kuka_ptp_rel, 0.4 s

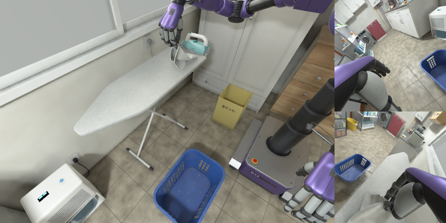R joints -39 47 73 98 76 -91 -32, 284 -990 1051, -15 1 -99, 99 0 -15, 0, tips 26 61 216, 37 87 219, 7 84 217, -22 88 213, -48 91 191. L joints 20 5 -49 100 -10 -85 49, 662 -5 791, 0 0 -100, -100 0 0, 168, tips 26 18 216, 37 -182 218, 7 -183 219, -22 -184 213, -49 -181 180. Torso joints 603. Camera 1195 -330 1591, -51 -42 -75, -62 78 -1

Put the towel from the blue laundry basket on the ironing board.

R: PTP_REL {A1 3.38, A2 2.89, A3 -8.79, A4 -3.31, A5 -3.21, A6 3.32, A7 1.78}
L: PTP_REL {A1 0.01, A2 0.00, A3 0.01, A4 0.05, A5 0.02, A6 -0.05, A7 -0.02}
